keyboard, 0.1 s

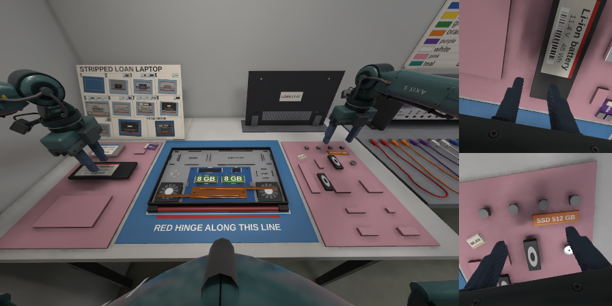R 392 326 448, 0 100 0, 100 0 9, 78. L -381 312 315, 0 100 0, 0 0 100, 33. Base. Head -2 41. Camera 402, 0 66 75, 100 0 0

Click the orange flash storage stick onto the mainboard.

R> d4 f3 q7 x14
